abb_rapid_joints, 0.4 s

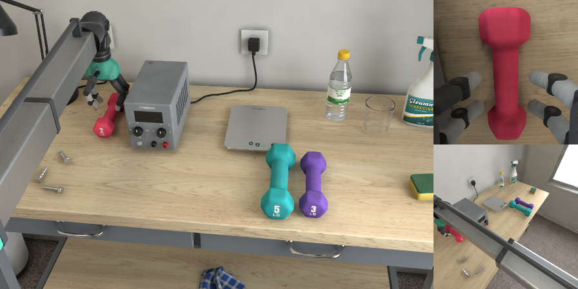R joints -3 273 299 0 -90 -87, 1099 58 70, 0 0 -100, 0 100 0, 50, tips 19 -33 147, 18 33 147, -18 33 147, -18 -33 147. Torso joints 846. Camera -123 -462 895, 78 13 -61, 14 -99 -3
MoveAbsJ [-3.1,272.5,298.9,0.2,-90.1,-86.9], vmax, fine, tool0;
g_MoveTo 49.6;
Set_thumb [18.5,-32.8,146.7];
Set_index [18.4,32.7,146.6];
Set_middle [-18.4,32.5,146.6];
Set_ring [-18.4,-33.1,146.8];
Set_torso [845.9];

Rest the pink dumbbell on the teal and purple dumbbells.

g_MoveTo 49.9;
Set_thumb [18.5,-33.6,146.5];
Set_index [18.4,32.2,146.2];
Set_middle [-18.4,32.0,146.3];
Set_ring [-18.4,-32.8,146.8];
Set_torso [834.1];
